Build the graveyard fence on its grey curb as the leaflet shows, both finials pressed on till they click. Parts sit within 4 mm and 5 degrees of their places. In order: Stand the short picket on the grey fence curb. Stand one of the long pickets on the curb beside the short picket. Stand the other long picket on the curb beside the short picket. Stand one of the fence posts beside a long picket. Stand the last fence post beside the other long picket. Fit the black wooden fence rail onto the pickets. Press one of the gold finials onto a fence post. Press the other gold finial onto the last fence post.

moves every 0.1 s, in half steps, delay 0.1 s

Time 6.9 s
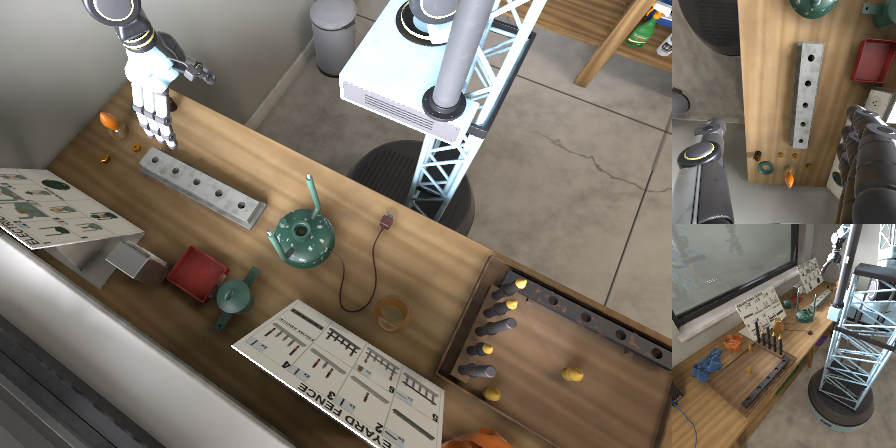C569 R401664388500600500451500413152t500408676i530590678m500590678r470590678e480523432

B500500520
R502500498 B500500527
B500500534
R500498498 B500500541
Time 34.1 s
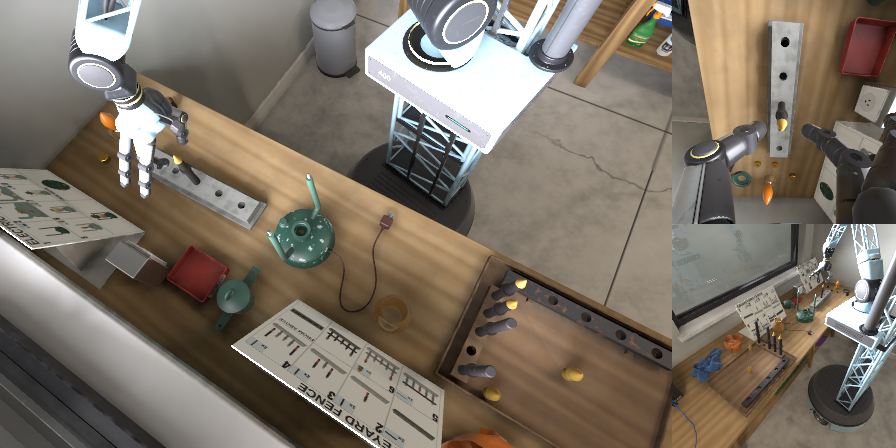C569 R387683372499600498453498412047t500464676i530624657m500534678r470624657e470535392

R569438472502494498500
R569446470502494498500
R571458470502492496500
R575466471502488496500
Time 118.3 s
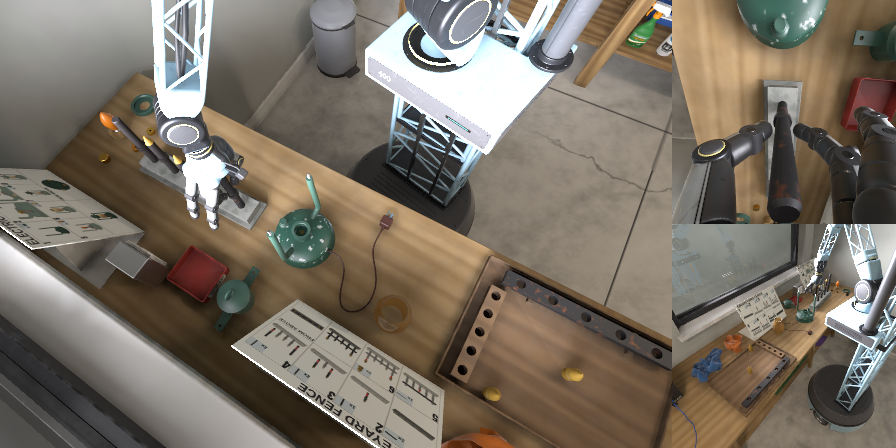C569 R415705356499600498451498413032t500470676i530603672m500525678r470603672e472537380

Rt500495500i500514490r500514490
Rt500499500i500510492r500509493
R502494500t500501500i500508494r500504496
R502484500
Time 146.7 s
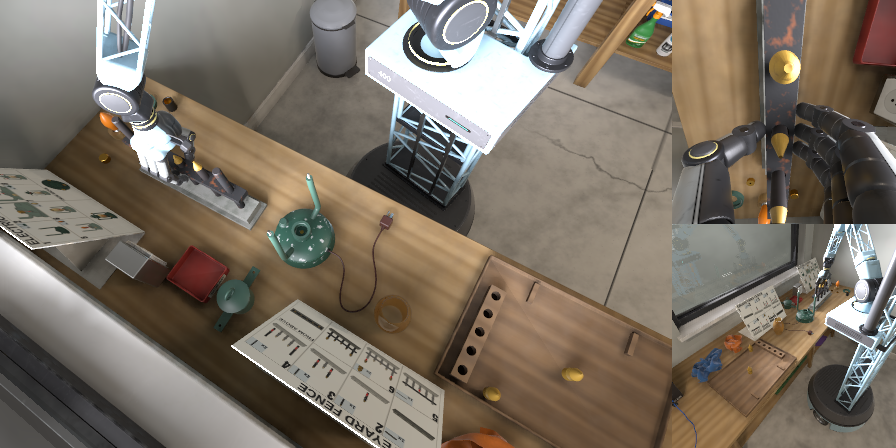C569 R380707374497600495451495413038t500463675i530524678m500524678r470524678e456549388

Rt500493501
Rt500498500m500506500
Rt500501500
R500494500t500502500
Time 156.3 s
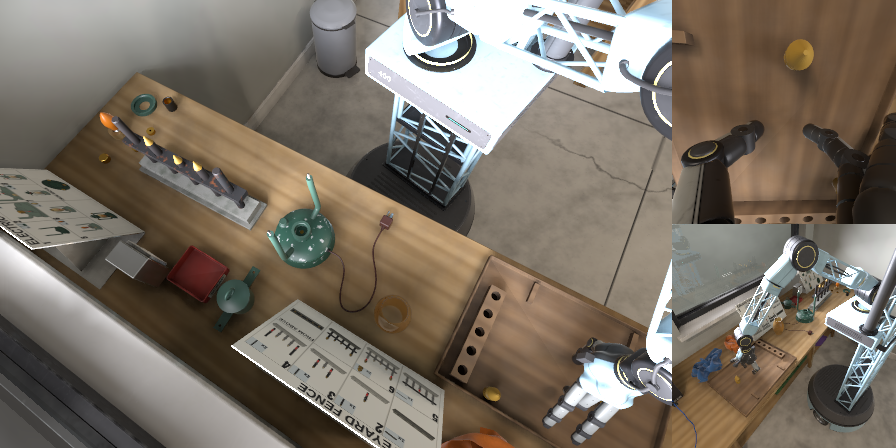C569 R619732246497600495451495413052t500461676i530625657m500536678r470624657e589574317

R502500496
R507500491
R513502485
R522502478
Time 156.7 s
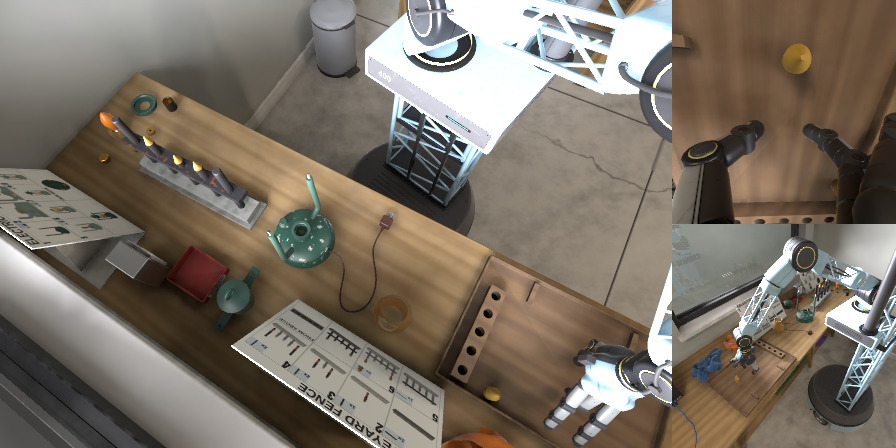C569 R620732245497600495451495413052t500461676i530625657m500536678r470624657e589575316

R529502473
R535502469
R539500468
R541500470
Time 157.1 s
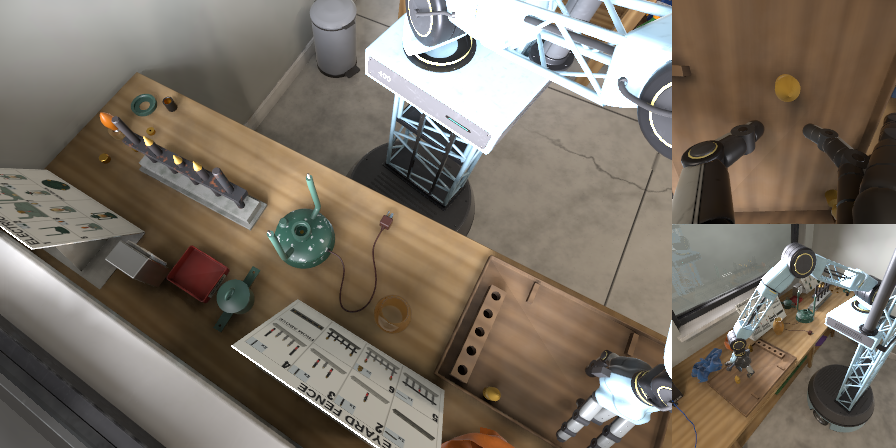C569 R626733239497600496451495413052t500461676i530625657m500536678r470624657e592580315

R541500472
R536504477
R532504483
R525502490
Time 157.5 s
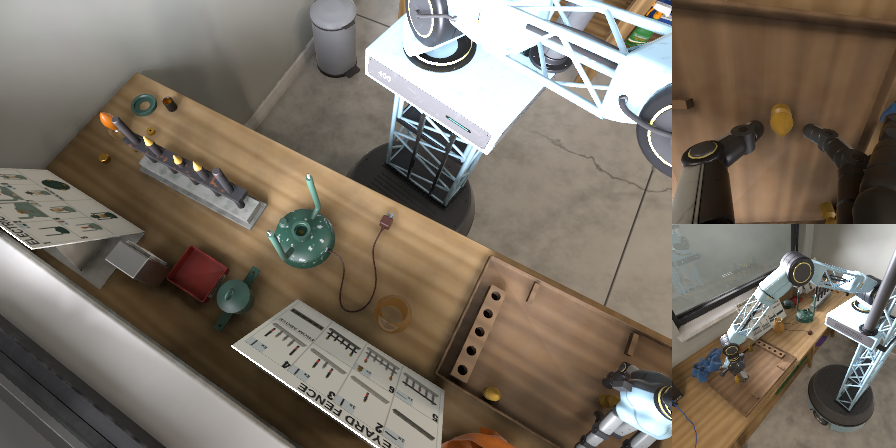C569 R634733233497600496451495413052t500461676i530625657m500536678r470624657e595587313

R517498494
hold
R500498498500502500500
R500500500
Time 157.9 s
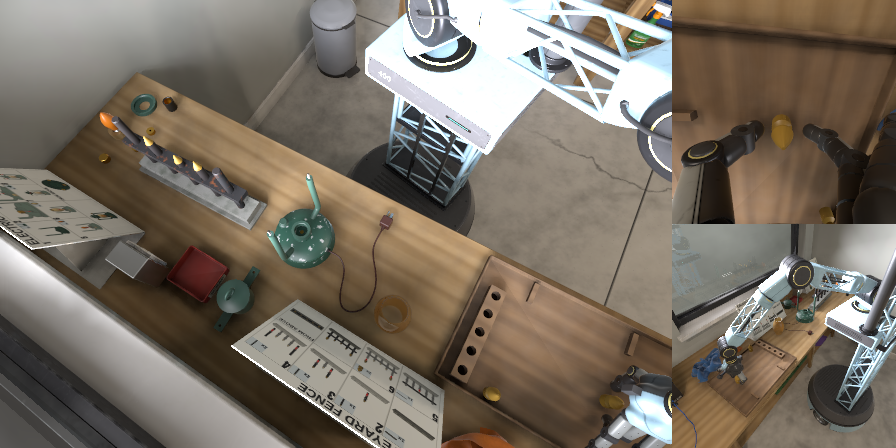C569 R637733232497600495451495413052t500461676i530625657m500536678r470624657e597589313

hold
R500500502t500503500m500497500
R498500504t500505500m500495500
R496500504t500505500m500495500
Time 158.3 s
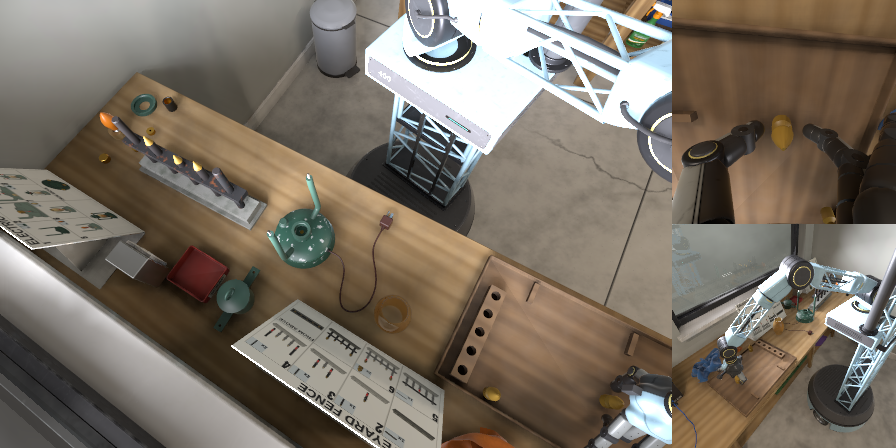C569 R637734232497600495450495413050t500462676i530625657m500535678r470624657e598590313

Rt500505500m500495500
Rt500505500m500495500
Rt500505500m500495500
Rt500505500m500495500
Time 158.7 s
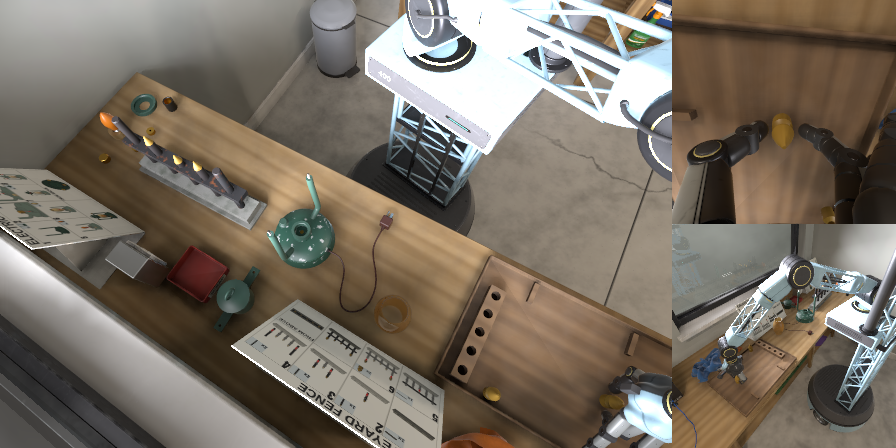C569 R637734232497600495450495413038t500468676i530625657m500529678r470624657e597589313

R500498500t500505500m500495500
Rt500505500m500495500
Rt500505500m500495500
Rt500505500m500495500
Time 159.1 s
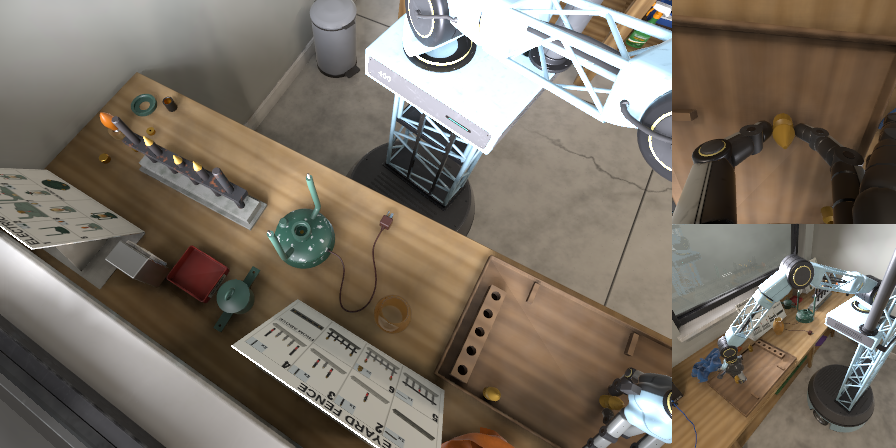C569 R637733232497600495450495413027t500473676i530625657m500523678r470624657e597589313

Rt500501500m500499500
Rt500508497i500498502m500486495r500498502
Rt500518493i500494505m500472487r500493506
Rt500526488i500493506m500461479
Ri500492506r500492506
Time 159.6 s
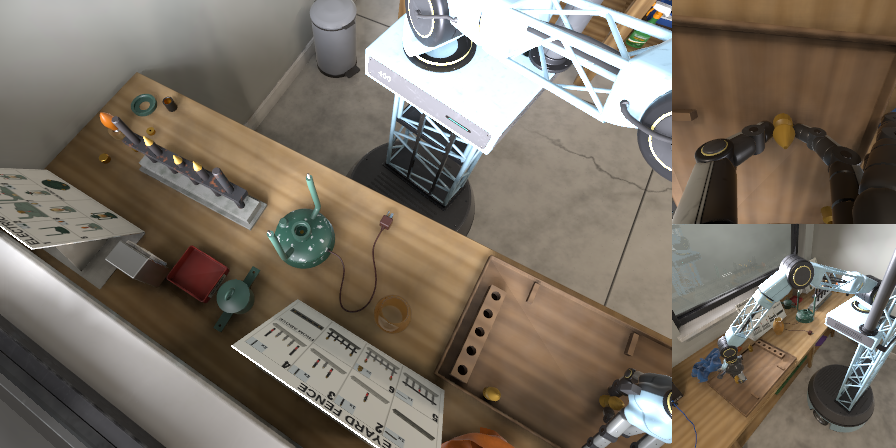C569 R637733232497600495450495413021t500476675i530622660m500520677r470621660e597589313

Rt500526489i500492506m500463481r500492506
Rt500522491i500492506m500469486r500492506
Rt500523491i500492505r500492505
Rt500523490i500492505m500468484r500492505
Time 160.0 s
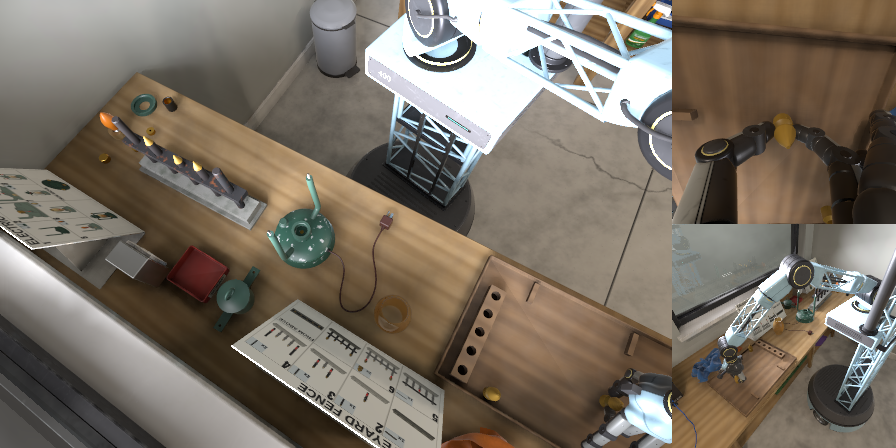C569 R637733232497600495450494413018t500477675i530612667m500518676r470612667e597589313

Rt500524490i500492505m500466484r500492505
R500494500i500492505m500465483r500492505
R500476500i500492505r500492504
R496456502
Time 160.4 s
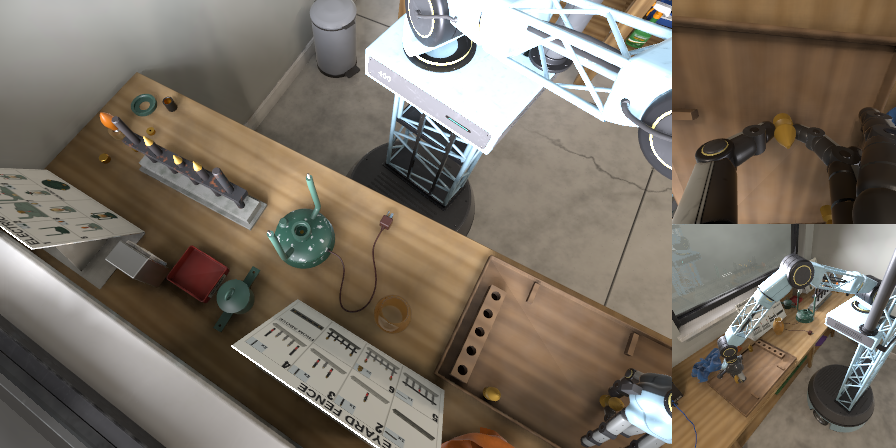C569 R637732232497600495450495413018t500477675i530603673m500518677r470602673e597589314

R491440505
R485434511t500525489r500496502
R474432516498500500500
R460432524498500502500
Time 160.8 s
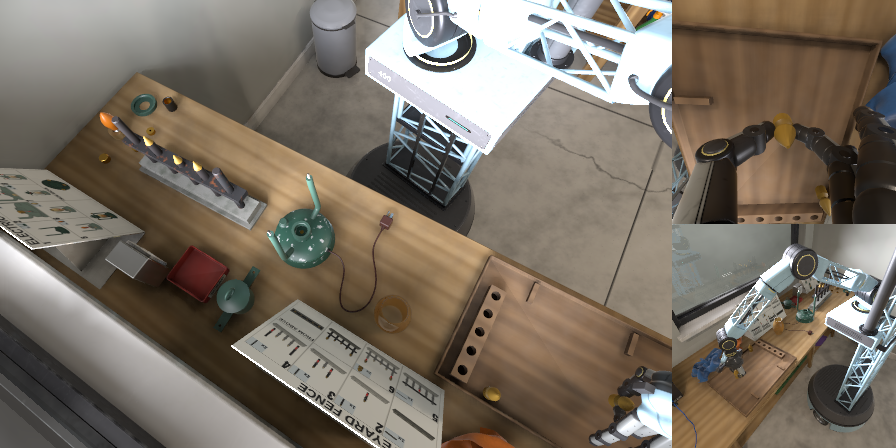C569 R635720234497600495450494413018t500477675i530599675m500518677r470596676e595580316

R443436531498500502500
R430440538498500502500
R419446547498500502500
R415448554
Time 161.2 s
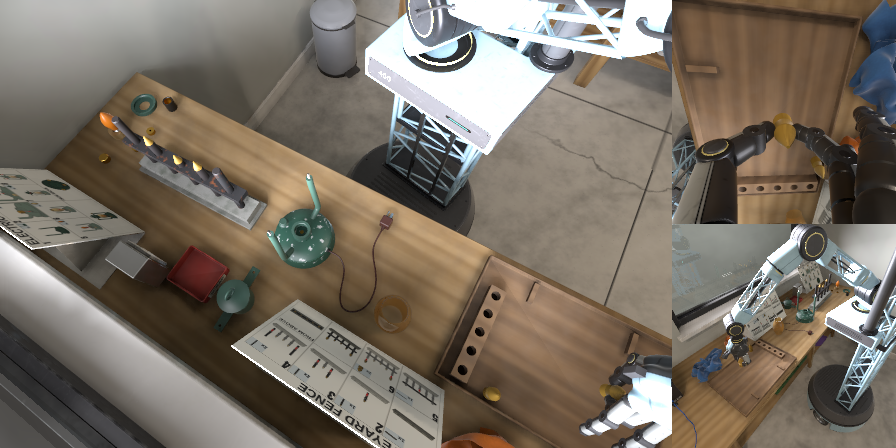C569 R622707241497600492450491414018t500477675i530599675m500518677r470594677e589564323

R412452556500500504500
R413456554498500504500
R415458552
R415458550
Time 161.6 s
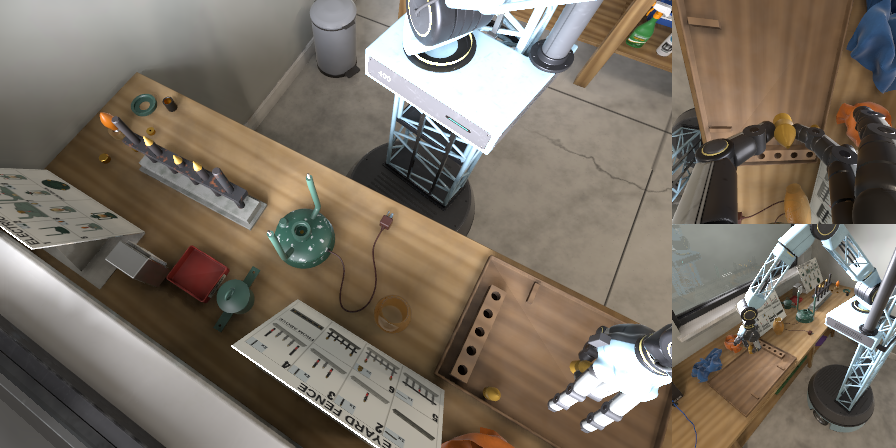C569 R605698252495599490451489414018t500477675i530599675m500518677r470594677e580548333

R415460546
R418462545
R418462543
R416462544
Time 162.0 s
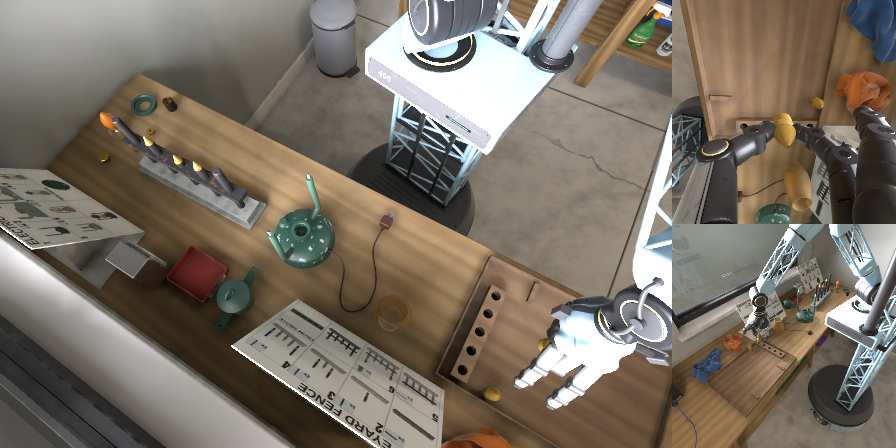C569 R587690262495599490451489414017t500477675i530599675m500518677r470594677e570536342

R416464544
R418466545
R418466545
R417466547
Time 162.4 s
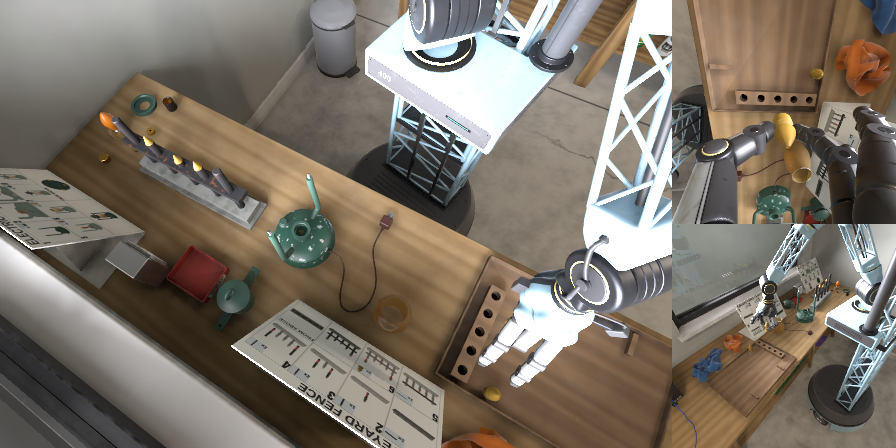C569 R570682272495599490451489414017t500477675i530599675m500518677r470594677e560527352

R415468548
R413470548
R413470548
R415472548
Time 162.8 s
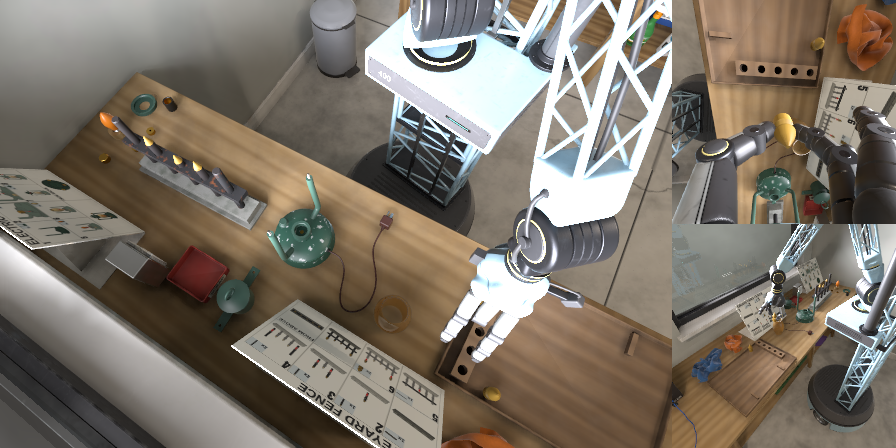C569 R552676282495599490451489414017t500477675i530599675m500518677r470594677e550520363

R415476550
R415478550
R413480548
R413482546
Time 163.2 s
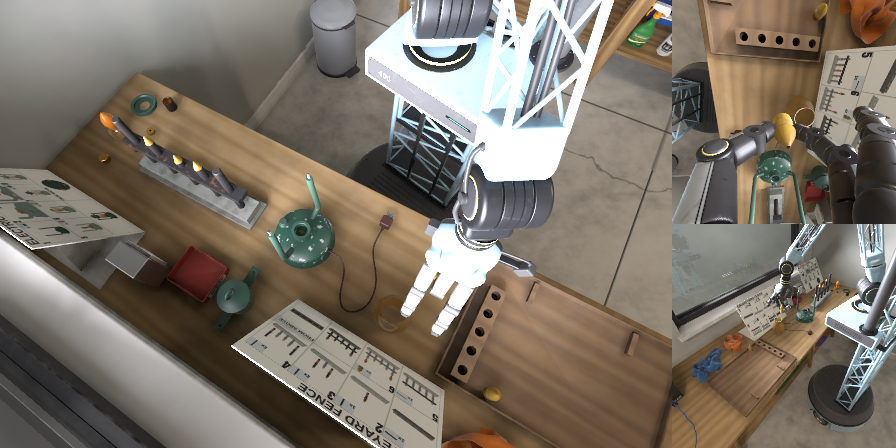C569 R535670293495599490451489414017t500477675i530599675m500518677r470594677e543515374

R413482546
R412482544
R410484544
R410486544
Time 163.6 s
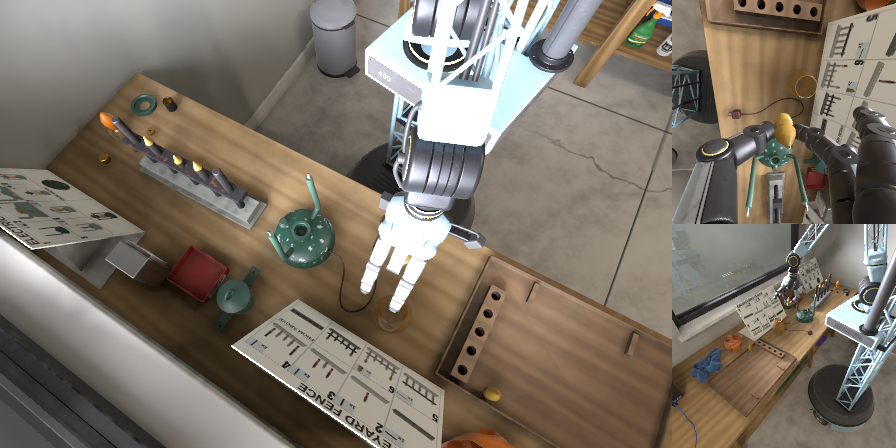C569 R517667303495599490451489414017t500477675i530599675m500518677r470594677e538512384

R412484542
R414484544
R412484544
R412486544
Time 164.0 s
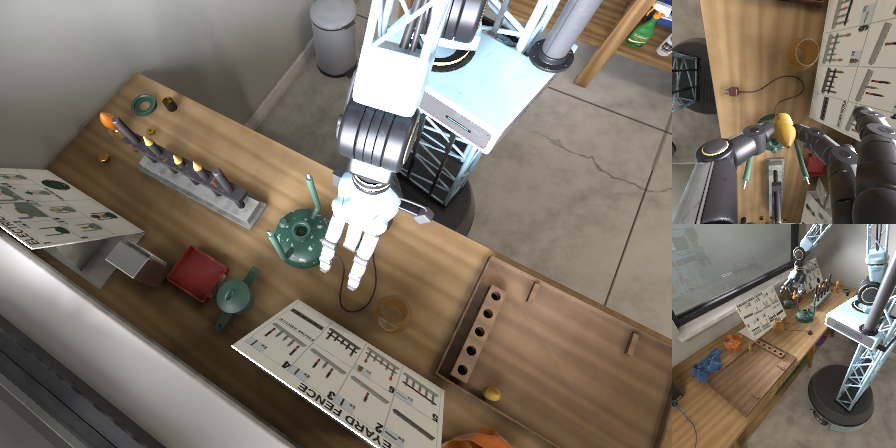C569 R498664312495599490451489414017t500477675i530599675m500518677r470594677e534510390

R412486542
R412488544
R408490544
R407492546m500467484
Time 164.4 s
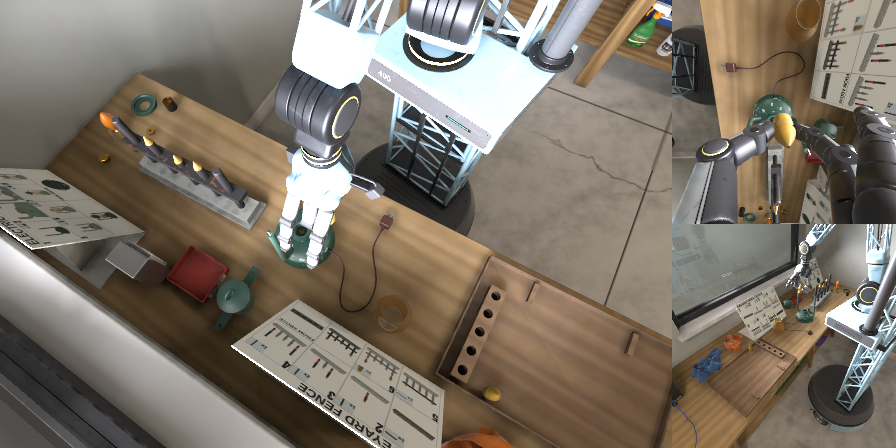C569 R480661321495599490451489414017t500477675i530599675m500518677r470594677e531510394

R410494544
R412496544
R412498544
R409498546
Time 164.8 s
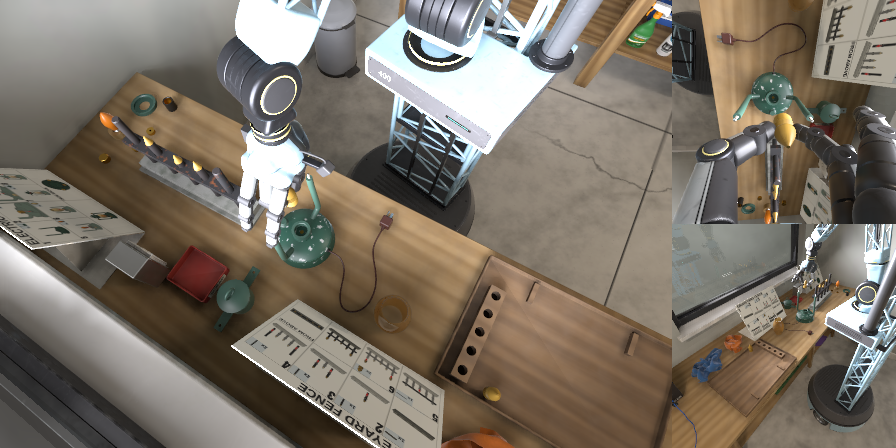C569 R461660331495599490451489414015t500479674i530599675m500517677r470594677e526510395

R409498548
R411500546
R413498546
R411498546
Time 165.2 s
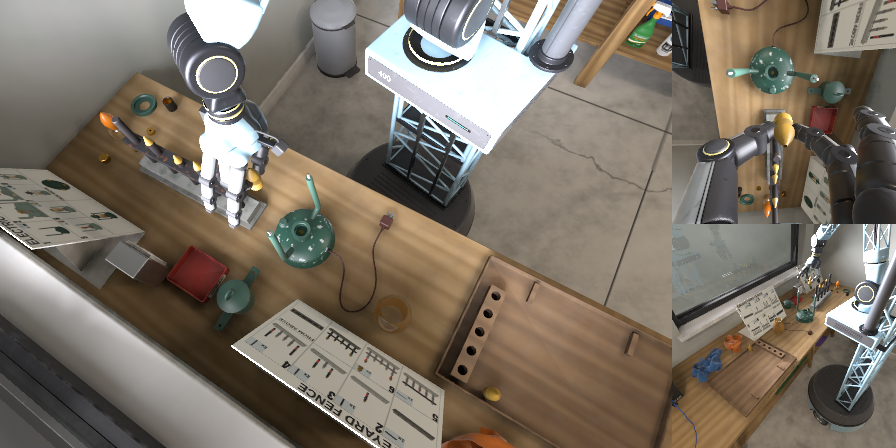C569 R442660341495599490451489414015t500479674i530599675m500517677r470594677e518512394

R411500548
R411502546
R410502544
R410502544
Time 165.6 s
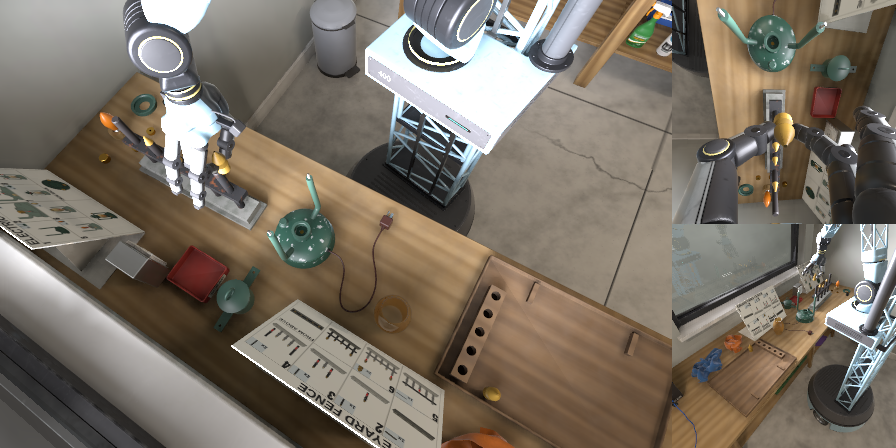C569 R424660351495599490451489414015t500479674i530599675m500517677r470594677e509515393

R409502546
R411500546
R413500546
R413500548
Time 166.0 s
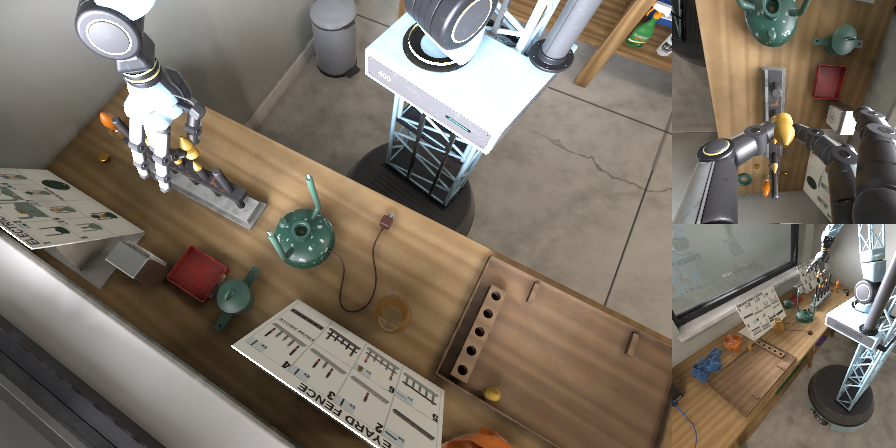C569 R405660360495599490451489414015t500479674i530599675m500517677r470594677e498519392

R411502548
R409504550
R411506550
R411506552e442534503
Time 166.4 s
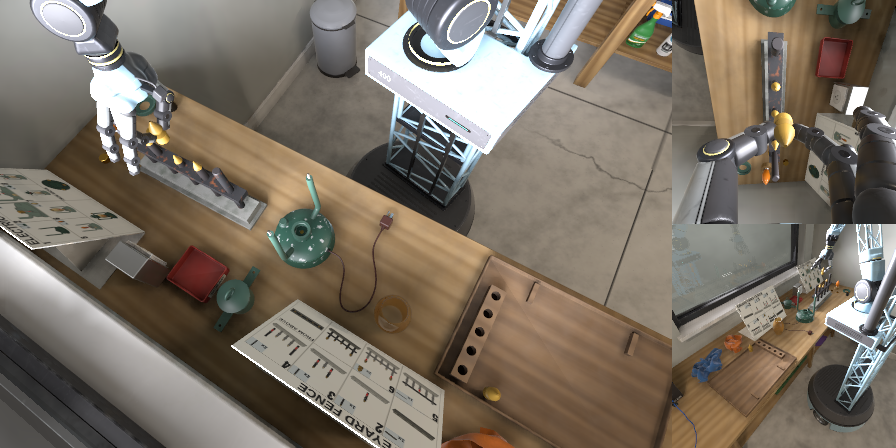C569 R387660371495599490451489414015t500479674i530599675m500517677r470594677e485524393

R409506554
R408510556
R413512554
R417516550
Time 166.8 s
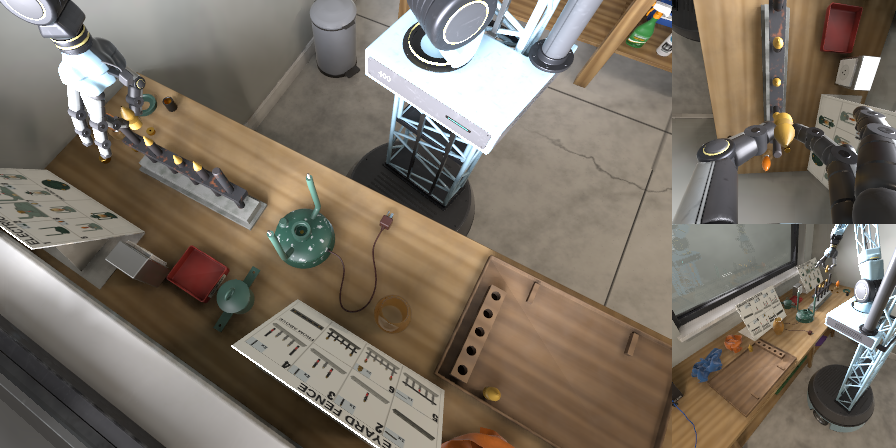C569 R368662383496599491451490414015t500479674i530599675m500517677r470594677e472533395

R419520545
R426526541
R436532536
R453536528
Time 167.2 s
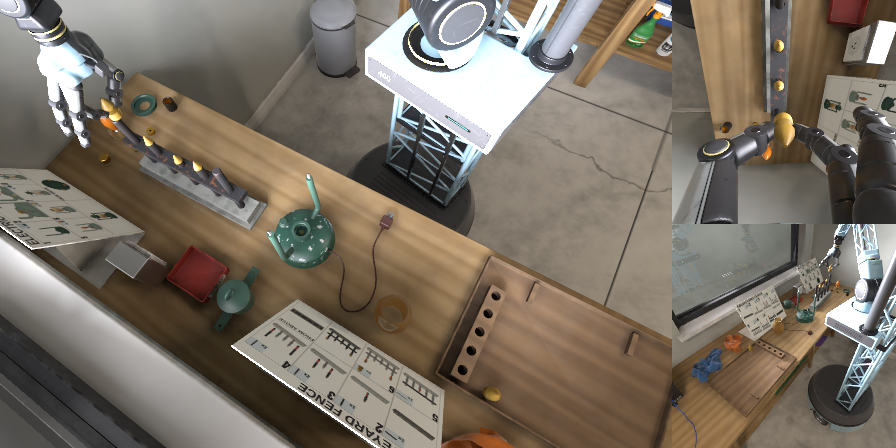C569 R352667392496599490451490414015t500479674i530599675m500517677r470594677e459543398

R468536519
R481528510
hold
R500502502
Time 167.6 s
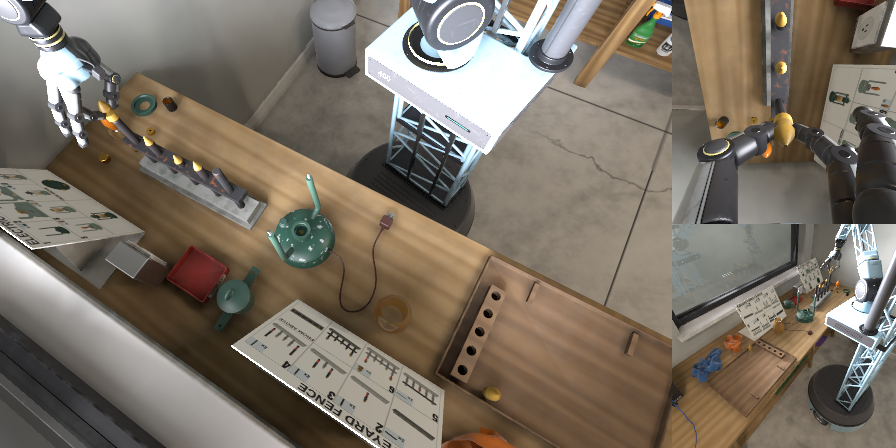C569 R345673396495599490451489414015t500479674i530599675m500517677r470594677e451550400

hold
R500500500
R498500498502500498500
R498500496509500495500
